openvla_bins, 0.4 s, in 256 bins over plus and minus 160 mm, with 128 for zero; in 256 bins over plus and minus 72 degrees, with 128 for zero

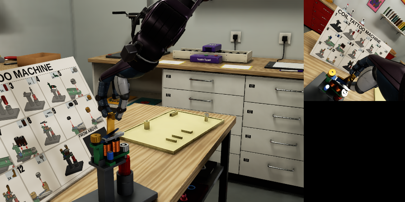R -78 23 670, -8 97 22, -78 -20 59, 17, tips 12 25 104, 20 53 105, 5 55 105, -9 35 49, -18 34 44. Base. Camera 402, 0 -96 -27

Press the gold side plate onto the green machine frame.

128 129 129 128 119 127 7 128 128 128 128 128 128 128 128 128 128 128 128 128 128 128 128 128 128
